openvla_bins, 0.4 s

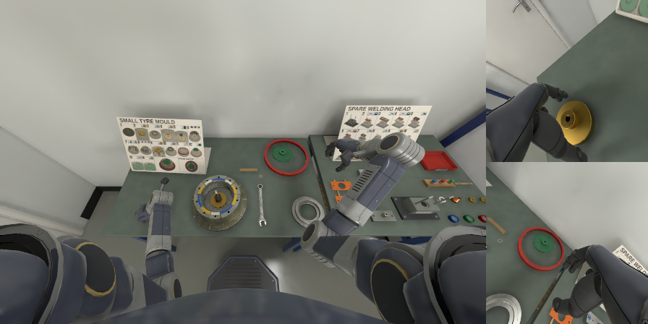R 344 -3 645, 0 56 83, -17 -82 55, 54, tips 15 12 124, 24 81 126, 6 81 126, -10 40 66, -21 39 60. L -412 245 805, 0 57 82, 100 0 0, 96, tips 15 12 123, 24 -104 125, 7 -106 125, -10 -40 66, -21 -39 60. Base. Head 0 56. Camera 831, 0 -56 -83

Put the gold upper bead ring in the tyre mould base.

128 128 128 128 128 128 145 128 128 128 128 128 128 128 128 128 128 128 128 128 128 128 128 133 134 128 128 128 161 128 111 129 128 139 128 128 140 128 128 128 128 128 128 128 128 128 128 128 128
